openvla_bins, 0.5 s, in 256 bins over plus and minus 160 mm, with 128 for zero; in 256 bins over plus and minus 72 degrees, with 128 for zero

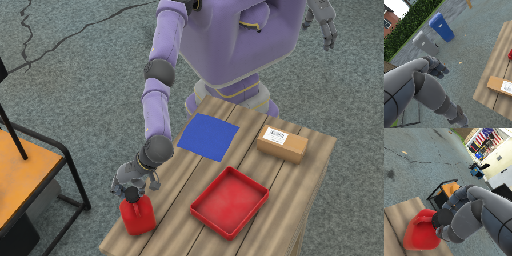R -169 179 1373, 6 66 75, -99 -2 10, 33, tips 16 14 105, 26 62 106, 7 62 106. L 358 -265 1422, 6 65 75, -53 -62 58, 83, tips 17 11 104, 26 -92 107, 7 -92 107. Camera 2112, -6 -65 -75

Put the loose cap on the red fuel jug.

129 123 119 128 128 128 140 126 100 133 128 149 132 128 143 129 127 129 128 128 128 128 255 128 128 128 128 128 128 128 128 128
